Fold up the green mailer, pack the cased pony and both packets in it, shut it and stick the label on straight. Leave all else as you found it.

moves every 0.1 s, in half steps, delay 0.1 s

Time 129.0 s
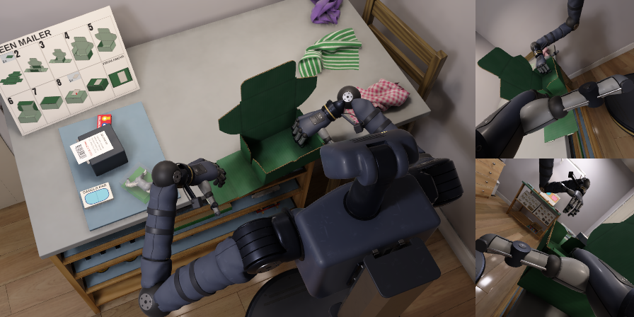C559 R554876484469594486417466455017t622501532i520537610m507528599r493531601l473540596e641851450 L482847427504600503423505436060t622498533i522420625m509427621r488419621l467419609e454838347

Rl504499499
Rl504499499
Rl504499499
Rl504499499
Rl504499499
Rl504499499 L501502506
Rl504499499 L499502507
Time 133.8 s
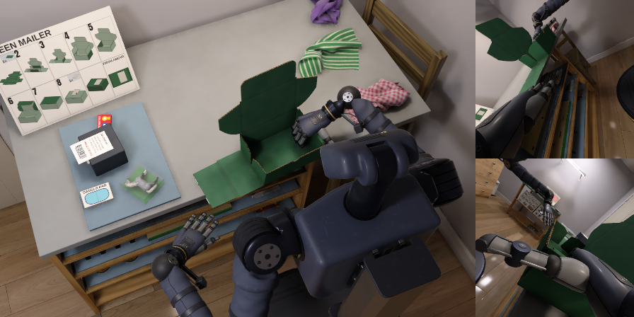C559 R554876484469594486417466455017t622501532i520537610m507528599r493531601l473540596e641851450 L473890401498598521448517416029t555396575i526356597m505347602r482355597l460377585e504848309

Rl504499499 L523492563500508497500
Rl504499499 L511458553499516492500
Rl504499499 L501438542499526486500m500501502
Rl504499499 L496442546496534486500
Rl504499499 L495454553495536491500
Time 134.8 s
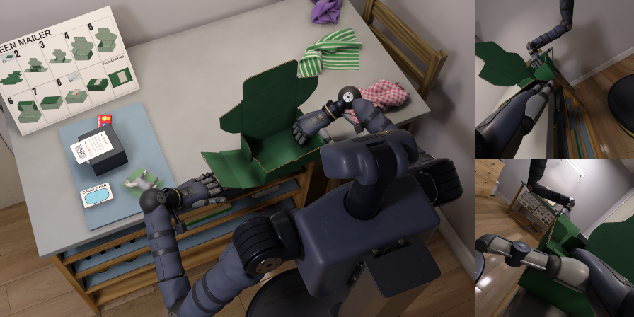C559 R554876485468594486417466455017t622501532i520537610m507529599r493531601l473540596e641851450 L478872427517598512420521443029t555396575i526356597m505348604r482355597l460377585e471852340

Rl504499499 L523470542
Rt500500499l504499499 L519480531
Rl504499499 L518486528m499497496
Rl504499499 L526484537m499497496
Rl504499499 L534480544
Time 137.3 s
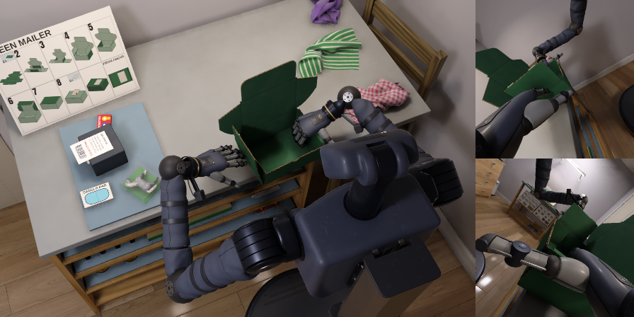C559 R554876484469594486417466455017t622501532i520537610m507528599r493531601l473540596e641851450 L491861446518598511419521445056t575444606i523378617m504367617r485368610l463381590e468853360

Rl504499499 Li499506503m500514503r501513505
Rl504499499 Lt483515497m500508501l502504503
Rl504499499 Lt491506498m500506500r500506502l502502502
Rl504499499 Lt495503499
Rl504499499 L502502504501500498500t498492501i500505501m500505500r500506500l501504503
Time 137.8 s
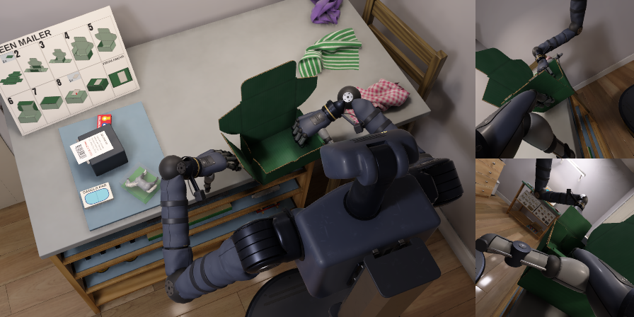C559 R554876484469594486417466455017t622501532i520537610m507528599r493531601l473540596e641851450 L491861446518598511419521445096t517511624i521396625m504397626r487392621l471394601e468853360

Rl504499499 L508500509507502488500t499484501i500512501m500511500r500513500l500509505
Rl504499499 L514498514513504477500m500512500r500512500
Rl504499499 L517496517518506471500t500489500i501506499m500511500r500512500l500510504
Rl504499499 L518496520521506468500t500488500i501507499m500512500r500513500l501511503e542524503
Rl504499499 L518498520519504467500t500494500i500509500m500506500r500512500l501509502e545524508
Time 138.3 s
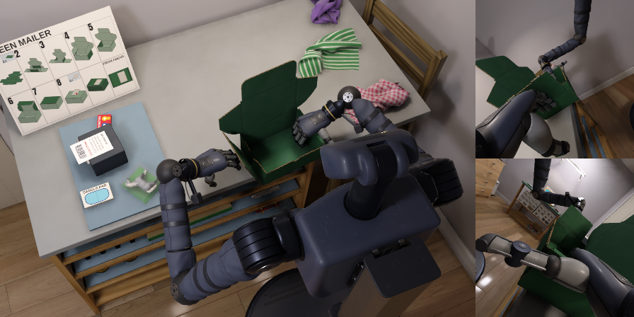C559 R554876484469594486417466455017t622501532i520537610m507528599r493531601l473540596e641851450 L494860448532593520422537450071t515495624i521408626m504411626r487407621l472405607e472856360

Rl504499499 L521498522518504468500t500495500i500510500m500505500r500505500l500507501
Rl504499499 L527498524520504470500t500497500i500504500m500503500r500504500l500505500
Rl504499499 L534496528518504471500i500504500
Rl504499499 L544492531511502480500t500497500
Rl504499499 L550490531506502489500t501490499i500506499m500503499
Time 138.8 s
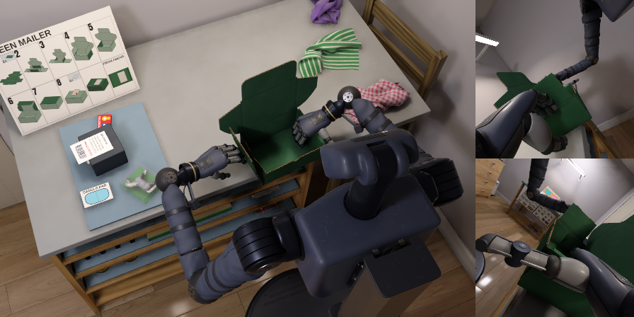C559 R554876484469594486417466455017t622501532i520537610m507528599r493531601l473540596e641851450 L501858454558575533436567462052t515487625i521419626m504421626r487419621l473418609e483862363

Rl504499499 L541492526t500499500i500501500m500499500
Rl504499499 L532498521501500498500t500502500i500499500
Rl504499499 L538502523
Rl504499499 L547508528497500503500i500495500m499496500
Rl504499499 L548514529490500515500i500491501
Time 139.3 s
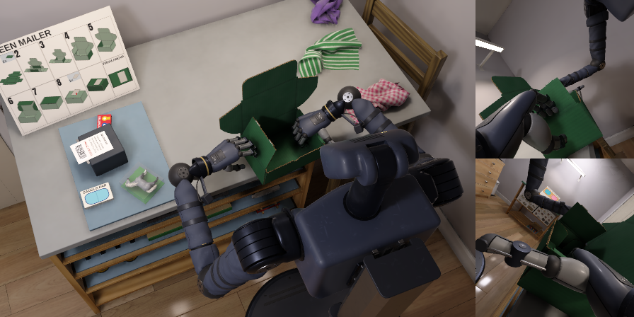C559 R554876484469594486417466455017t622501532i520537610m507529599r493531601l473540596e641851450 L511856459562570535439571465044t515485624i521428625m504424624r487420621l473418609e489864367

Rt500499499l504499499 L538516523483500527500i500492501m499496501
Rl504499499 L522516518481498533500i500498500m500498501
Rt499498499l504499499 L513516513479498535500i500501500
Rt498497498l504499499 L511514512479500535500i500502500
Rt498497496l504499499 L510516510481500533500i500502500m501501501
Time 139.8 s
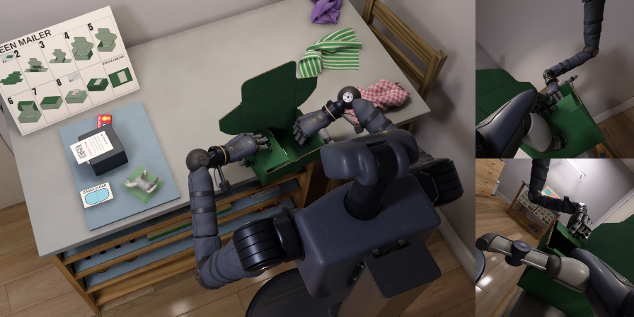C559 R554876484469594487417466455016t622502532i520537610m507528599r493531601l473540596e641851450 L519859464544586525425551457052t515486624i521419625m503418625r487420621l473418609e485862373

Rt500500495l504499499 L511526509479500532500m501502501e488490534
Rt501502496l504499499 L509536508480500530500m500503500
Rt502505498l504499499 L505542507484500526500i500501500
Rt502507499l504499499 L499546504488500521500
Rt502508500l504499499 L496542502489500520500m500501500
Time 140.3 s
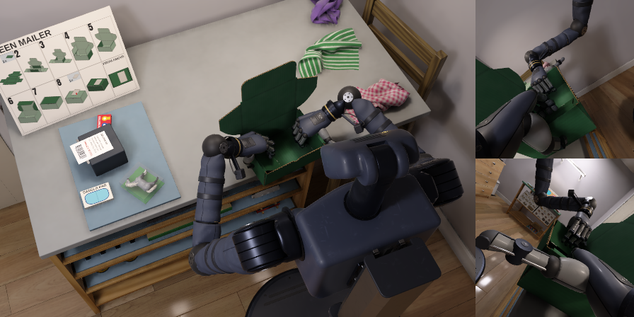C559 R554876484469594487417466455017t622501526i520537610m507528599r493531601l473540596e641851450 L521865465520597511416523451051t515486624i521420625m504420626r487420621l473418609e482859381

Rt501506501l504499499 L494536501489500517500i500501500
Rt500500504l504499499 L496522502494500511500m500501500
Rt498492507l504499499
Rt497488506l504499499
Rt497490503l504499499
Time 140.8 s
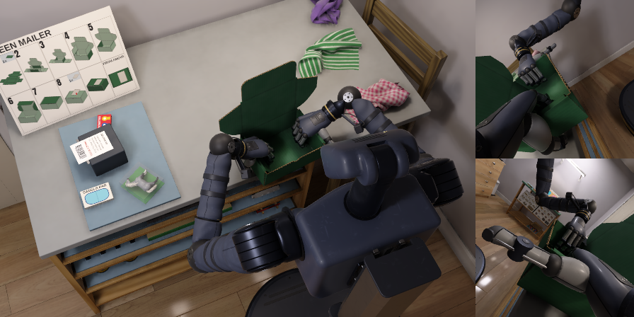C559 R554876484469594487417466455011t623506530i520537610m507528599r493531601l473540596e641851450 L519873464507600504414508450050t515486624i521421625m504421625r487420621l473418609e481858383

Rt499496495l504499499 Lt500498500r500502500l500503500
Rl504499499 L499502502t500495500r500505500l500505500
Rt500502496l504499499 L497504497i500500501r500505500l500505500
Rt501504497 L494506498t500495500i500500501r500505500l500505500
Rt501505499l504501500 L494506498t500496500i500500499r500499500l500505500
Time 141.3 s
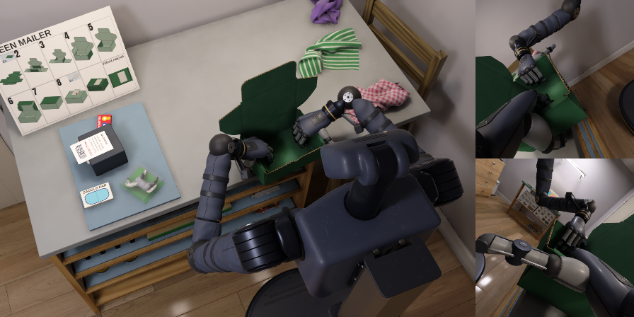C559 R554876484469594487417466455019t621499528i520537610m507528599r493530601l474539596e641851450 L519873464507600504414508450047t515482624i521421626m504421626r487423622l473423609e481858382

Rt501505498l504501501 L494506498t500496500i500500499r500499500l500505500
Rt501504498l503502501 L496506499t500496500l500505500
Rt501504498l503502501 L499506502t500496500l500501500
Rt501504498l502503501 Lt500496500
Rt500503498l502504501 L496504502498498499500t500496500
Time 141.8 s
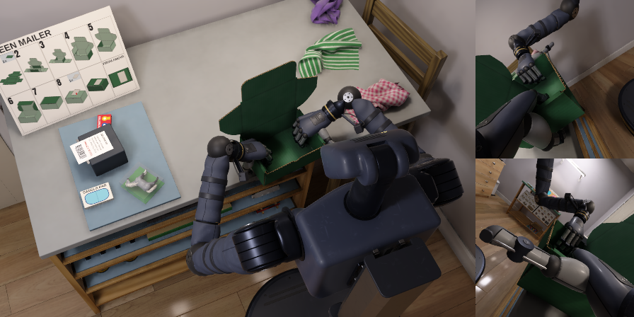C559 R554876484469594487417466455011t623506525i520537610m507528599r493530601l476536594e641851450 L518874463507600504414508450041t515476625i521420625m504421626r487422622l472428609e480858381

Rt500499500l502504501 L494502501t500496500
Rt499495501l502503502 L493502499t499496500
Rt499493501l502503502 L493500499501500498500t499496500
Rt498492503l502503502 L493500499t500496500l500501500
Rt498493504l502503501 L493498499500500497500t500497500l500501500
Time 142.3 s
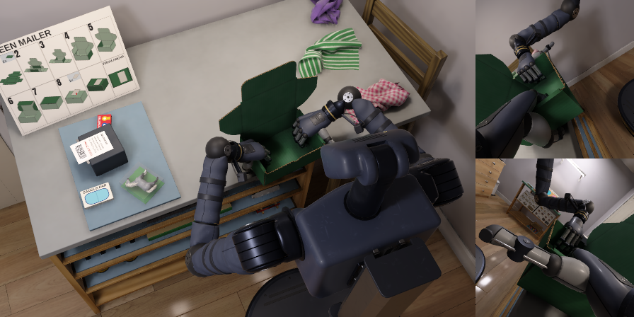C559 R554876484469594487417466455013t623504525i520537610m507528599r493530601l476536594e641851450 L517874462508600504414508450035t515470625i521420625m504421626r487422622l472426609e480858380

Rt497492509l502504501 L494498501501500496500t500497500l500501500
Rt498496510l502504501 L494500501t500497500
Rt500501508 L494500501t500497500l500501500
Rt502505498 Lt500497500
Rt502504498 Lt500497500l501501500
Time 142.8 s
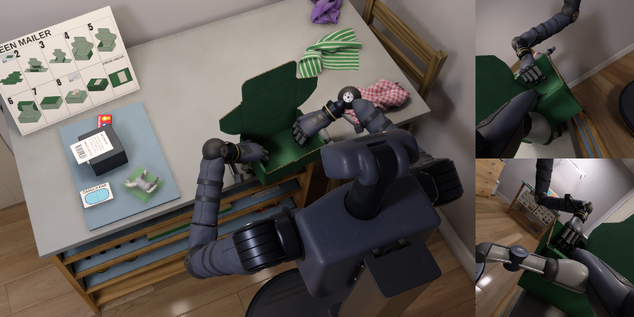C559 R554876484469594487417466455023t619495535i520537610m507528599r493530601l475538595e641851450 L516874461510599505414511450031t515466625i521420625m504420626r487421622l472425609e479858379

Rt501504497 Lt500497500
Rt501505498 Lt500497500r500501500l500501500
Rl502500500 Lt500497500l500501500
Rt501503497l503500500 Lt500497500
Rt500500495l504499499 Lt500496500
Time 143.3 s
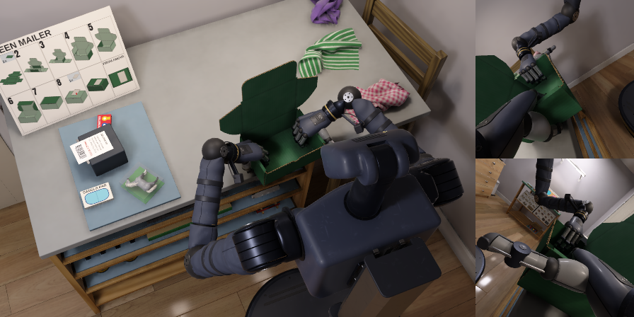C559 R554876484469594487417466455014t622504532i520537610m507528599r493530601l473540596e641851450 L516874461510599505414511450027t515462625i521420625m504420626r487421622l472424609e479858379

Rt500498494l504499499 L502502504t501489496i500507500m500504499r500502499
Rt499496493l504499499 L508504506497500503500t503476488i500514498m500509498r501504499l500502500
Rt499497493l504499499 L511504509t505466480i499521496m500512497r501506499l500503500
Rt497494499l504499499 L512504510499500504500i499518496l500502500
Rt497493508l504499499 Lt505465480r500504500
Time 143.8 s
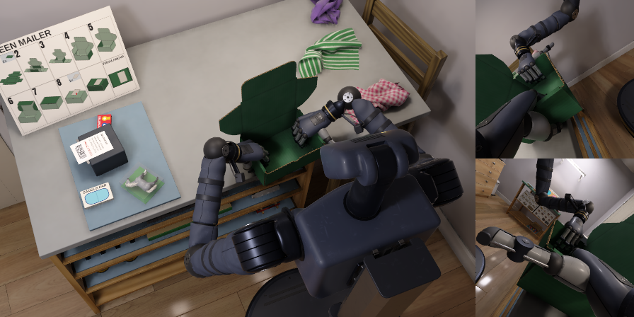C559 R554876484469594487417466455015t622502524i520537610m507528599r493530601l473541596e641851450 L516874461508600503414508450021t516460624i521424625m504424625r488423621l473425609e479858380

Rt497492516l504499499 L512502510t505465480m501505499r500504500
R505532494t499496515l504499499 Li500511498r500504500
Rt500499507
Rt502504498 Lr500502500
Rt501505498 Lm500502499r499500500
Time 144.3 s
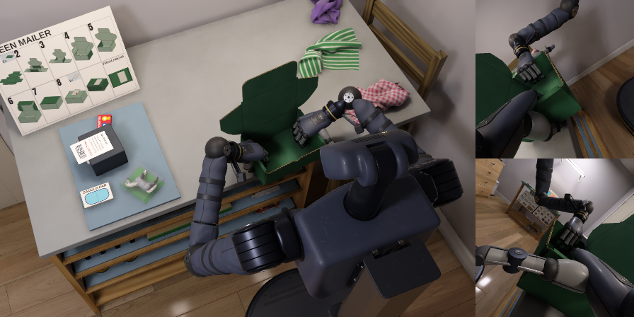C559 R554876484468594487417466455023t619494539i520537610m507528599r493530601l474540596e641852450 L516874462506600503414507450014t516458624i521430624m505428624r488429621l473426609e479858380

Rt501506499 Lm500502500
R502532494t501506499
Rt502505498 Lr501501500
Rt501502497
Rt500499495l502500500
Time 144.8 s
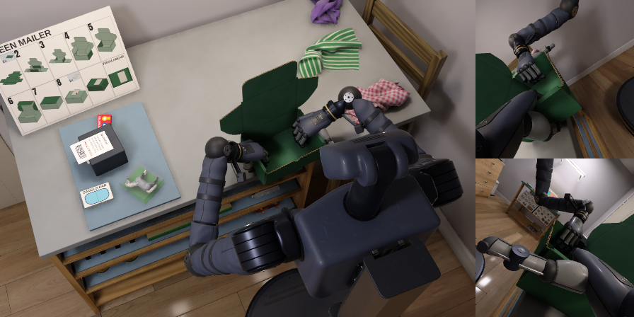C559 R554876484468594487417466455015t621502536i520537610m507528599r493530601l476539596e641852450 L516874462506600503414507450014t516458624i521430624m505428624r487428621l473426609e479858380

Rt499497494l503500500 L509502508500500497500
Rt499497494l504499499 L508500506
Rt499498494l504499499 L505500507501500496500t504466481
Rt500499495l504499499 L503500505
Rt500501496l504499499 L502498504503500497500t504467481i499510498
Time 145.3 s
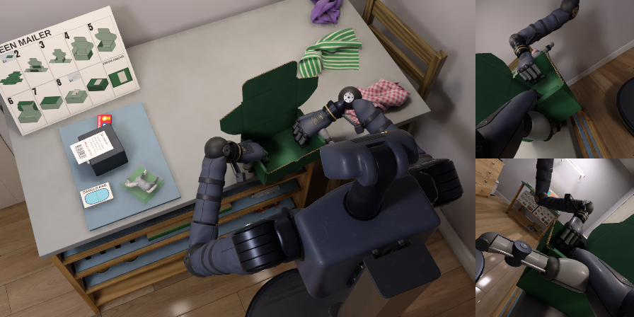C559 R554876484468594487418466455017t621500527i520537610m507528599r493530601l473541596e641852450 L516874462507600503414508450014t516457623i521429624m505428624r488428621l473426609e479858380

Rt501504497l504499499 L500498503
Rt501504501l504499499 L500498503502500494500t504469482r500502499
Rt501504502l504499499 L499498502
Rt501503503l504499499 L497498503t504467482i500513497m499505499r500506498l500502500
Rt501503502l504499499 Lr500505499
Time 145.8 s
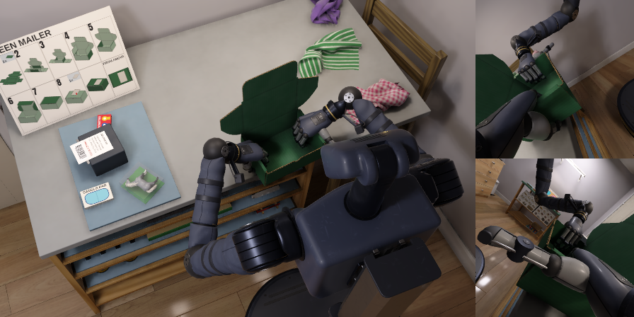C559 R554876484468594487417466455013t622504525i520537610m507528599r493530601l473541596e641852450 L516874461508600504414509451013t516456623i521429625m505428625r488428621l472426609e479858379

Rt500502500l504499499
Ll501502500
Lt504468481r500505499l501502500
hold
Ll500502500
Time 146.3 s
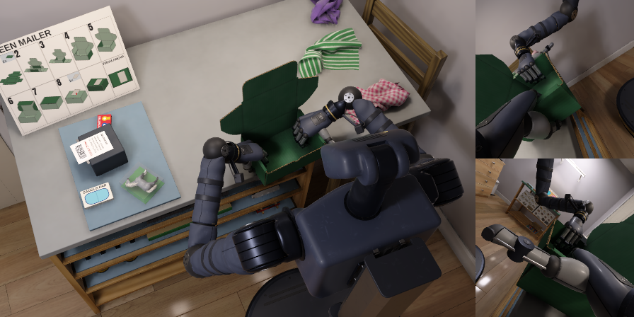C559 R554876484468594487417466455010t623507525i520537610m507528599r493530601l473541596e641852450 L515874461508600504413509451011t516455623i521430625m504429625r488430621l473428609e478858379

Ll499501500
Lt508508502i500507501m500508502r499507502l498509501
Lt512523503r499508501l500514498
Lt512534503l501514498
Lt510540500i500506499l502513497
Lt511539495m500504500r500504500l502513497
Lt512533491i500504500m500504500r500504500l502513496
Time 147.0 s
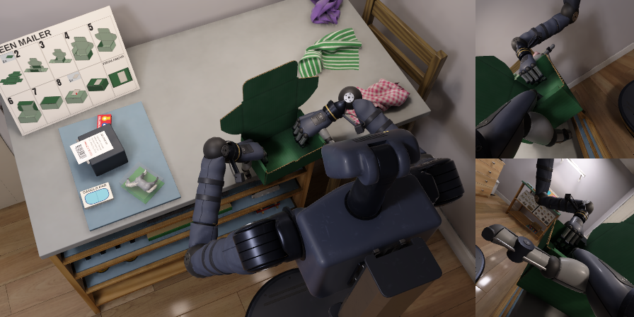C559 R554876484468594487417466455010t623507525i520537610m507528599r493530601l473541596e641852450 L516874462509599505413510451038t528488627i521435626m503435627r486436623l471437609e479858379

Lt513528488i500503500r500503501l503512496
Lt514520487m500502500
Lt514512489
Lt514507490
Lt512501494
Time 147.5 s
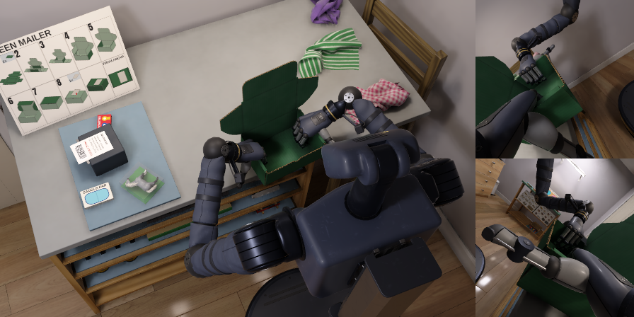C559 R554876484468594487417466455010t623507525i520537610m507528599r493530601l473541596e641852450 L516874462510599505413511452074t550529611i521439625m503440627r486440624l470442608e479858379

Lt510499496
Lt508499497
L493502499501496498500t508499496
L496500502502496494500t510499495
L500498503505496491500t510498494
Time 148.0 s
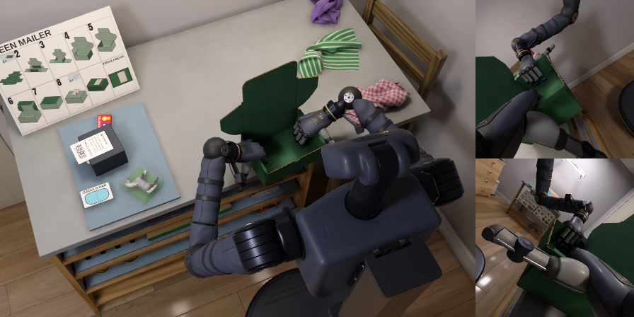C559 R554876484468594487417466455010t623507525i520537610m507528599r493530601l473541596e641852450 L517874462510599505413511452075t566529604i521439625m503440627r486440624l471442608e479858379

L502498504506496489500t510498494l503508497
L499500504507498488500t511498492
L499500504507498488500t508498495l503507497e516510484
L500502503507498488500t508498494l503507497
L500504503507498488500t508498494l503507496
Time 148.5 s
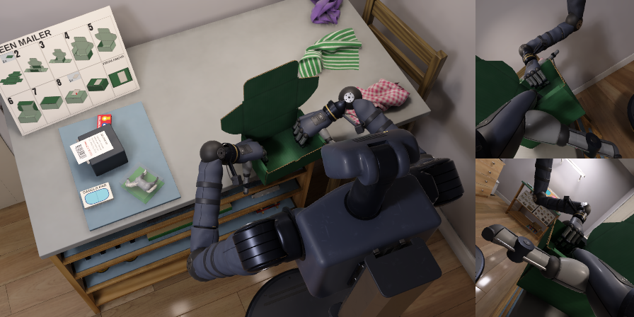C559 R554876484468594487418466455010t623507525i520537610m507528599r493530601l473541596e641852450 L518873463518598509415521452071t581526595i521439625m503440627r486440624l472446607e481860377

L500504503507498488500t509497492l504507496
L502504504507498488500t509497492l504507496
L499504504506498489500t509497490l504507496
Lt507497492l504506496
Lt508497490l505506496
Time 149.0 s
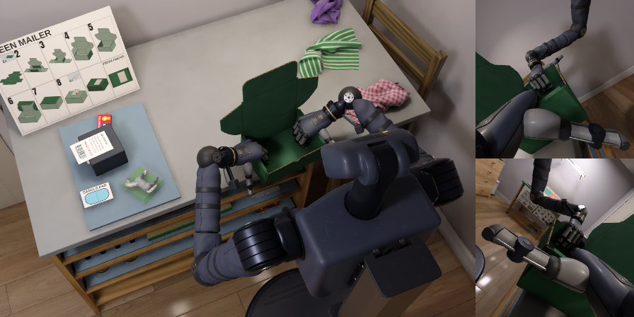C559 R554876484468594487418466455010t623507525i520537610m507528599r493530601l473541596e641851450 L520873464528595515418532453067t595522584i521439625m503440627r486440624l473452604e484861374

Lt506497493l505506496
Lt505497493l505506495
Lt504498493i499515494m501512494r502512495l507508493
Lt505498491m501514493r502514494
Lt504499494i499514493m501514492r502514493l507508493
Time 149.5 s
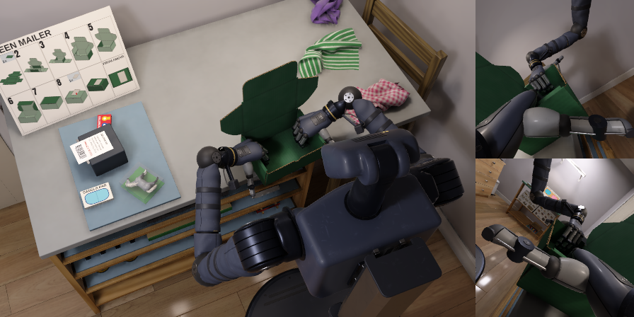C559 R554876484468594487418466455010t623507525i520537610m507528599r493530601l473541596e641851450 L520873464530594516418534454059t606516570i521443624m504443626r487443623l475455603e484861374

Lt503498495i499508495m501510493r502511493l503509493
Lt505497492i500506496m501507494r501508494
Lt505496489i500505496m501505495r501505495l503508494
Rt499493503l500498499 Lt504498490i500505495m501505494r501505495l501507494
R502532494490502500500t499494499 L491504498t504499487r502506494l502505495
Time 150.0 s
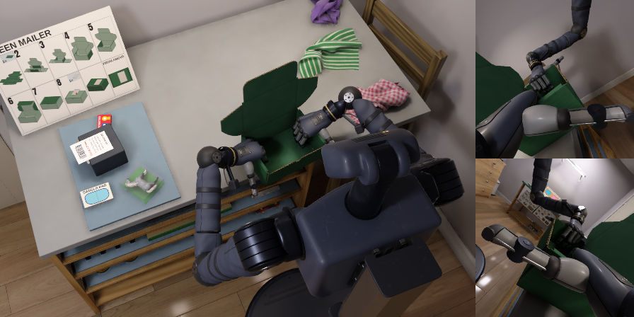C559 R554876484468594487418466455011t623507525i520537610m507528599r493530601l473541596e641851450 L520873464530594516418534454036t613510561i520458616m505459616r489459614l480456601e484861374

Rt499495496 Lt504497490i500505495l502502496
Rt499497496 Lt504495488i500505495l501501497
Rt499498500 Lt503495484l501497499
Rt499497509 Lt502498484l500495500
Ll500494501
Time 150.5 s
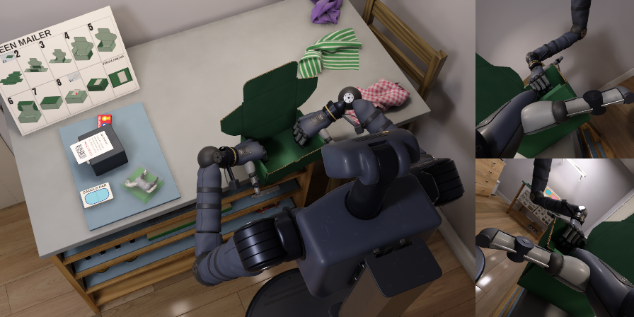C559 R554876484468594487418466455018t621500524i520537610m507529600r493530601l473539596e641851450 L521873464530594516418534454025t621501541i520462612m505462612r490462610l476460598e484861374

Ll503496501
L488504495r501503497l505499501
L487504494l506502500
L485504493l506503499
L485504493l506503498
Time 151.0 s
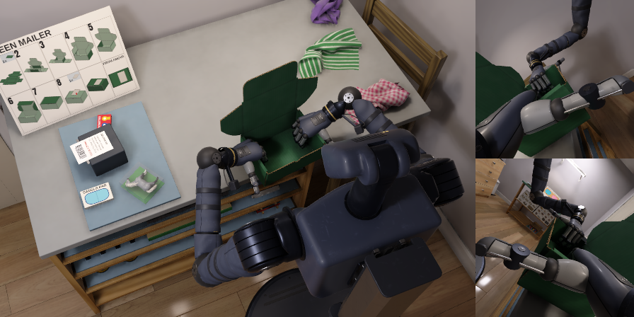C559 R554876484469594487418466455019t621498533i520537610m507529600r493530601l474540596e641851450 L520873464530594517419534453024t622499531i520460613m505460613r489460611l474453601e484861374

L484504492
L484502492
hold
L485504496
Ll500505498
